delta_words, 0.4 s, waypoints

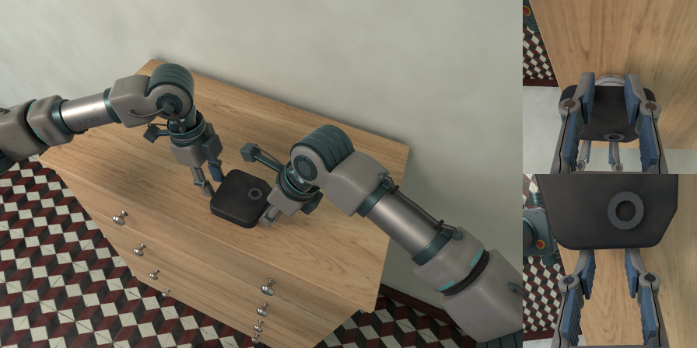R 54 544 310, -22 97 13, 51 0 86, 30. L -66 545 374, 24 96 -11, 41 0 91, 30. Base. Camera 614, 5 80 59, 100 -6 0

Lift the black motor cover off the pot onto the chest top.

R left 3 up 4 away 1 tipaway 0 L right 3 up 4 near 1 tipaway 0 close 1 B500500500
